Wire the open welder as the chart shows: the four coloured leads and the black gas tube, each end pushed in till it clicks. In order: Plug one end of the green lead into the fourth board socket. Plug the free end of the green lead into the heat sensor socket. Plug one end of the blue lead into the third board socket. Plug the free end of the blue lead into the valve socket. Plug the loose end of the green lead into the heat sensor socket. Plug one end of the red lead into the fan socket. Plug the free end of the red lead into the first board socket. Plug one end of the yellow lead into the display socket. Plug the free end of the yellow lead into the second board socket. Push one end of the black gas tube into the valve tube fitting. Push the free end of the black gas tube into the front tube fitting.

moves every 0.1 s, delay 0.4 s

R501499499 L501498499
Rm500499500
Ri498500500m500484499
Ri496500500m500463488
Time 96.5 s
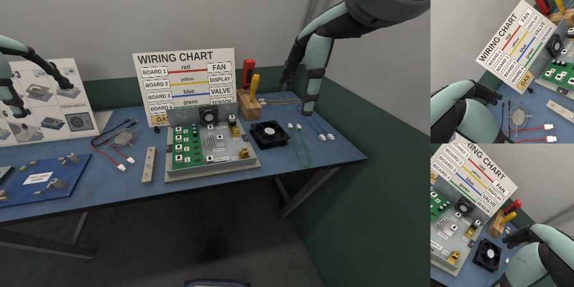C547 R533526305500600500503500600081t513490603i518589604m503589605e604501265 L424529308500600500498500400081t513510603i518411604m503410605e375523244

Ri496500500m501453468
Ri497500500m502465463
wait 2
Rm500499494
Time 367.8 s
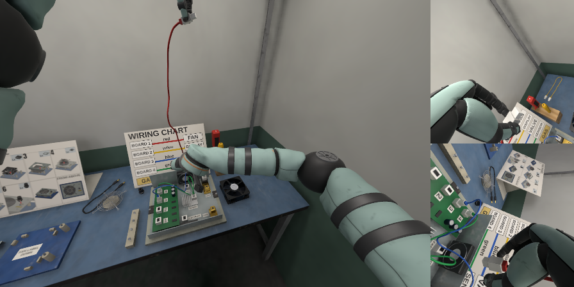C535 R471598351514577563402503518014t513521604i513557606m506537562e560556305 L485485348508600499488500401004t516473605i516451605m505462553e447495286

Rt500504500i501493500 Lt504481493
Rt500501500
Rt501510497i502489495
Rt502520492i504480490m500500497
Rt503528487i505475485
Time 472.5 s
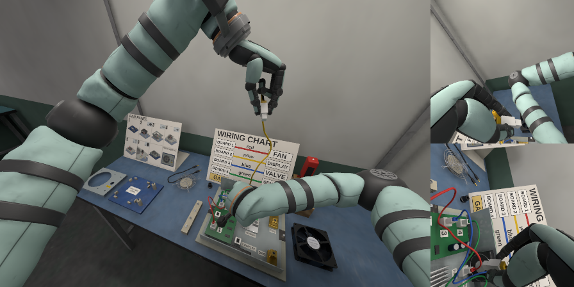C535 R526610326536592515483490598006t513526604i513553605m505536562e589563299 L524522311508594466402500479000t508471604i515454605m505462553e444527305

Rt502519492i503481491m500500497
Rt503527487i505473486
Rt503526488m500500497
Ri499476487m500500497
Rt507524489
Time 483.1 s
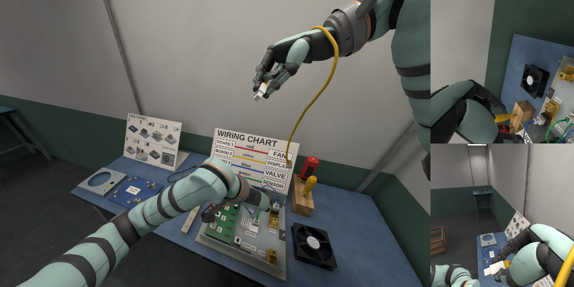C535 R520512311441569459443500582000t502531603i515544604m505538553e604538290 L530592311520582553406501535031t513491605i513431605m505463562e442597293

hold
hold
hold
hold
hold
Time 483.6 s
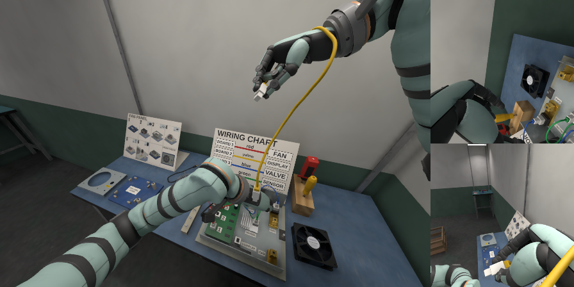C535 R520512311441569459443500582000t502531603i515544604m505538553e604538290 L530592311520582553406501535034t513493605i513429605m505463563e442597293

hold
hold
hold
hold
hold
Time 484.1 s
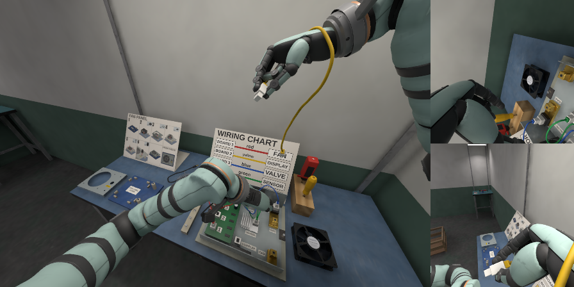C535 R520512311441569459443500582000t502531603i515543604m505538553e604538290 L530592311520582553406501535034t513493605i513429605m505463563e442597293

hold
hold
hold
hold
hold
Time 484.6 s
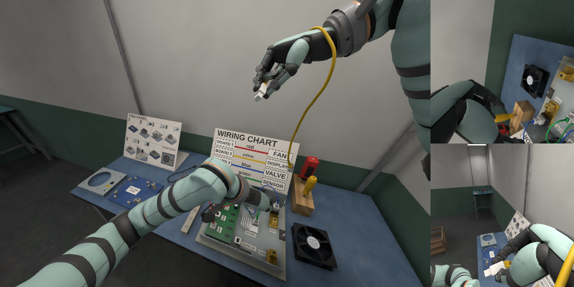C535 R520512311441569459443500582000t501531603i515543604m505538553e604538290 L530592311520582553406501535034t513493605i513429605m505463563e442597293

hold
hold
hold
hold
hold
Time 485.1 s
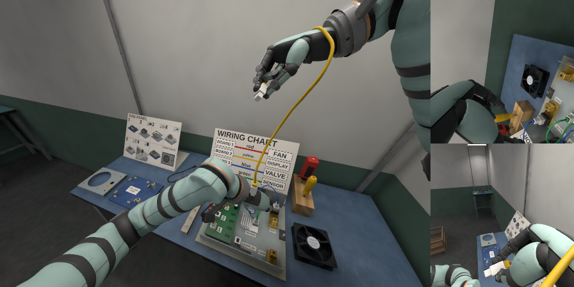C535 R520512311441569459443500582000t501532603i515543604m505538553e604538290 L530592311520582553406501535034t513493605i513429605m505463563e442597293

hold
hold
hold
hold
hold
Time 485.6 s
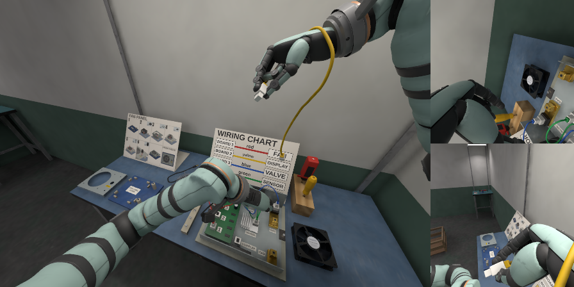C535 R520512311441569459443500582000t501532602i515543604m505538553e604538290 L530592311520582553406501535034t513493605i513429605m505463563e442597293

hold
hold
hold
hold
hold
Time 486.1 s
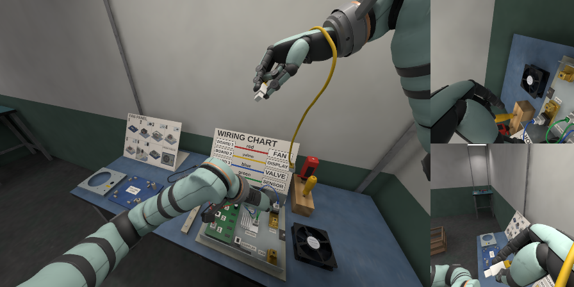C535 R520512311441569459443500582000t501532602i515543604m505538553e604538290 L530592311520582553406501535034t513493605i513429605m505463563e442597293

hold
hold
hold
hold
hold
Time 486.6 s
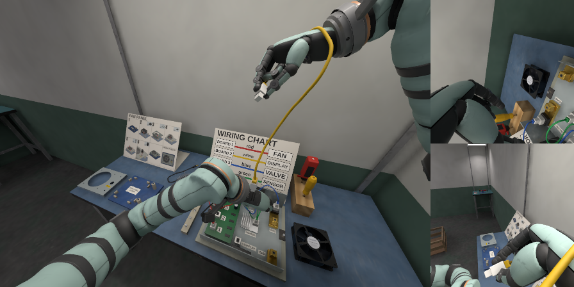C535 R520512311441569459443500582000t501532602i515543604m505538553e604538290 L530592311520582553406501535034t513493605i513429605m505463563e442597293

hold
hold
hold
hold
hold
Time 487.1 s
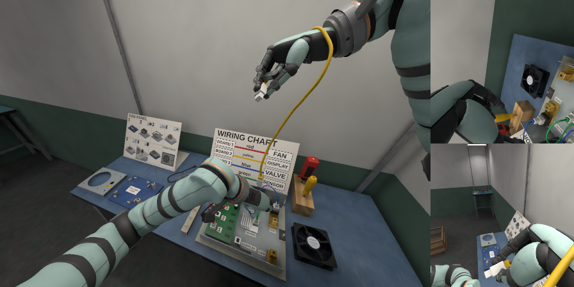C535 R520512311441569459443500582000t500532602i515542604m505538553e604538290 L530592311520582553406501535034t513493605i513429605m505463563e442597293

hold
hold
hold
hold
hold
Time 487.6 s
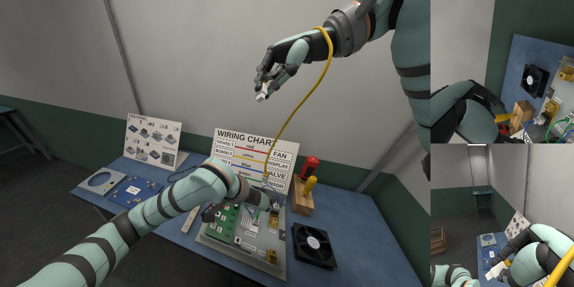C535 R520512311441569459443500582000t498534601i516540603m505538553e604538290 L530592311520582553406501535034t513493605i513429605m505463563e442597293

hold
R501500505
R502502513
R503505519
R504507521
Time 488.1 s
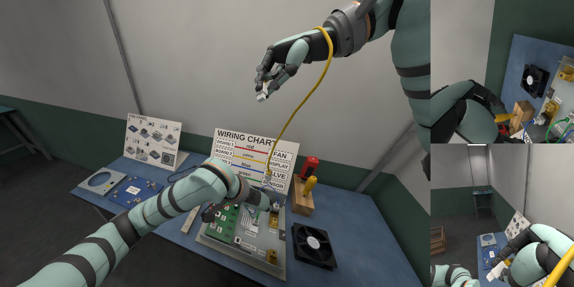C535 R520512311441569459443500582000t498535601i516539603m505538553e604538290 L530592311520582553406501535034t513493605i513429605m505463563e442597293

R503510521
R502512519
R502515516e495515505
R501518514t517522492i503483490
R500522511
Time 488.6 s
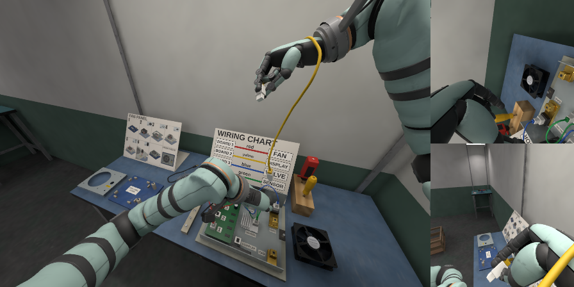C535 R522516322441569459443500582000t498535600i516539603m505538553e602541292 L530592311520582553406501535034t513493605i513429605m505463563e442597293

R499524508
R498526505
R497526503
R497525502
R497524501
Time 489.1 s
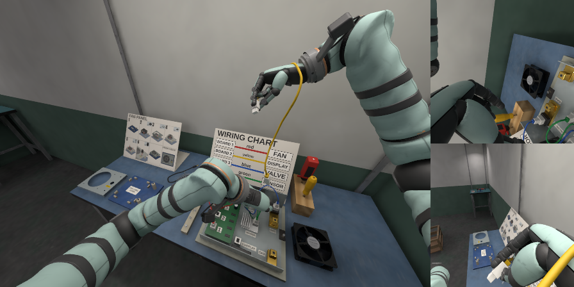C535 R523528330441569459443500582000t497536600i515538602m505538553e601551293 L530592311520582553406501535034t513493605i513429605m505463563e442597293

R496523499e499521498
R496522499e498520498
R496522498e499518497
R495521497e499517497
R495521497
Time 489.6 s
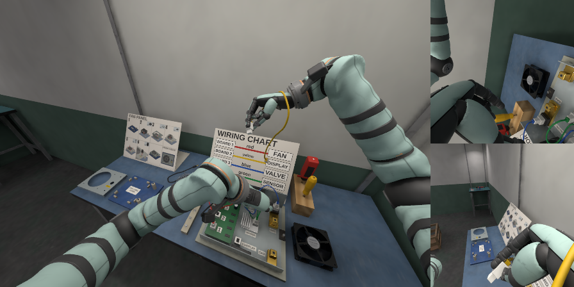C535 R522543332441569459443500582000t497536600i515537602m505538553e602562292 L530592311520582553406501535034t513493605i513429605m505463563e442597293

R495521497
R496517497
R497513498
hold
R499501499
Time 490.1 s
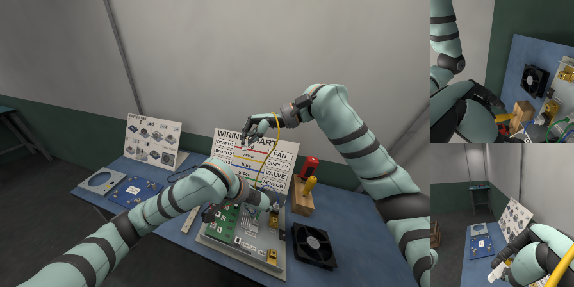C535 R520555331441569459443500582000t496537600i515537602m505538553e602571290 L530592311520582553406501535034t513493605i513429605m505463563e442597293

hold
hold
hold
hold
R499498498
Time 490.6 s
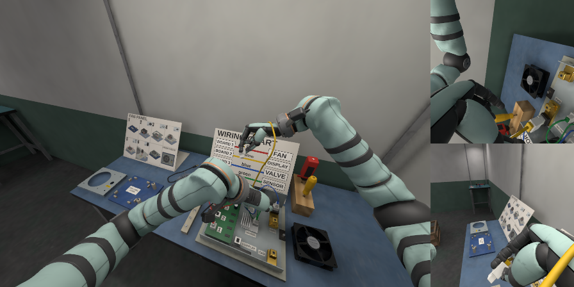C535 R519560331441569459443500582000t496537600i515537602m505538553e602574289 L530592311520582553406501535034t513493605i513429605m505463563e442597293

hold
hold
hold
hold
hold
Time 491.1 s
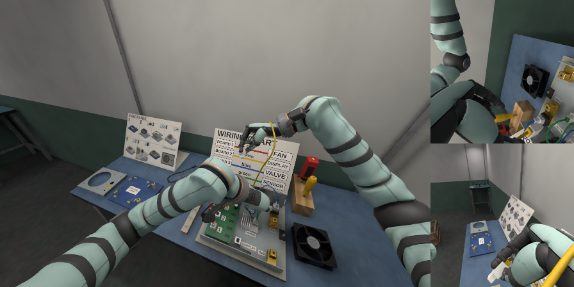C535 R519559331441569459443500582000t496537600i515537602m505538553e602574289 L530592311520582553406501535034t513493605i513429605m505463563e442597293

hold
hold
hold
hold
hold
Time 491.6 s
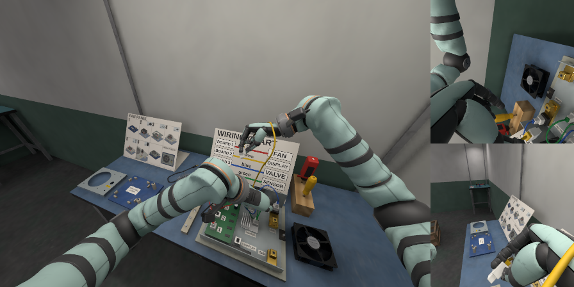C535 R519559331441569459443500582000t496537600i515537602m505538553e602574289 L530592311520582553406501535034t513493605i513429605m505463563e442597293

hold
hold
hold
hold
hold
